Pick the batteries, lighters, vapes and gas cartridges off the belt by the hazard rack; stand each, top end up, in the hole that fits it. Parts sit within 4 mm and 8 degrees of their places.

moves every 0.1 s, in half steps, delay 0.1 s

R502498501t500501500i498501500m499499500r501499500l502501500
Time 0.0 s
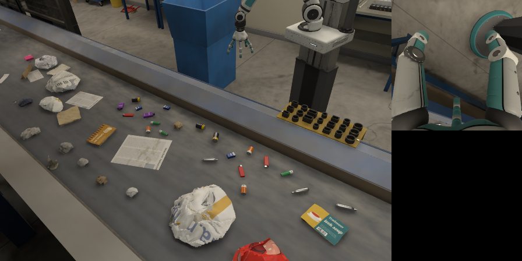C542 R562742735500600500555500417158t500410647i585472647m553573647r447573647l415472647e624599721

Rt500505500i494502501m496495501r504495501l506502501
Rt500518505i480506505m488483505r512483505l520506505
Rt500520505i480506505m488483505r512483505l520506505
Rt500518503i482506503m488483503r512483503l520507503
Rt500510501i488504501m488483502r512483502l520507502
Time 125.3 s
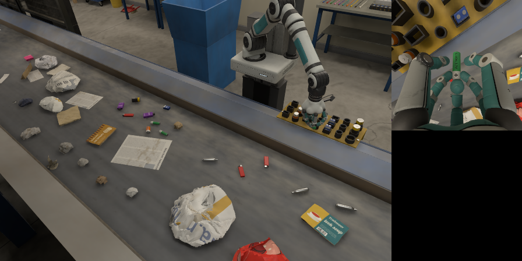C542 R627739521504600502441504419032t500463647i535489647m510510648r513483593l486494649e595624603

R585476589472466562500
R580488589469468558500
R575500582469470550500
R563512570473474540500
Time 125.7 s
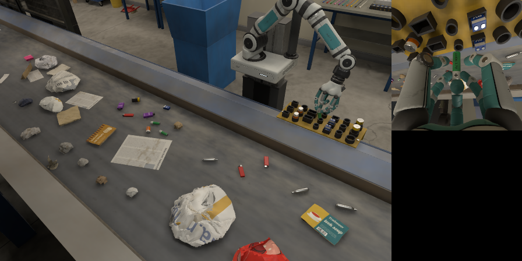C542 R646733541459587474474461412032t500463647i535489647m510510648r513483593l486494649e611620617

R540520547481482527500
R517524525490490513500
R503526508
R497526501
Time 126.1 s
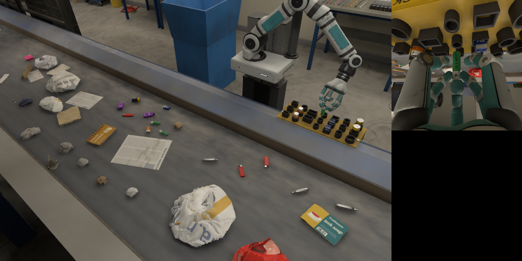C542 R654738549449575458492448415032t500463647i535489647m510510648r513483593l486494649e623624623

R498516499
hold
hold
hold
hold
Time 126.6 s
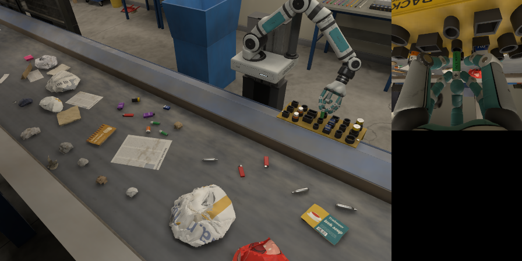C542 R654741549449576458492448415032t500463647i535489647m510510648r513483593l486494649e624625622

hold
R496500500
R494500499
hold
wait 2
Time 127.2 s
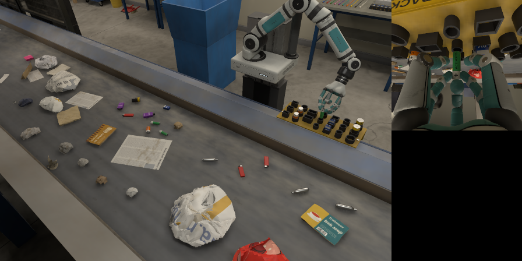C542 R653741549450576458492448415032t500463647i535489647m510510648r513483593l486494649e624625622

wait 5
R500504500495500506500
R500508500491500509500
R501510503494500508500
R499506502
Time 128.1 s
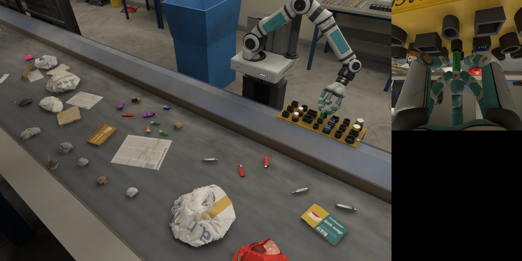C542 R653742549447572456494445417032t500463647i535489647m510510648r513483593l486494649e626627621

R497506501
R496510500
R497522501
R497528501
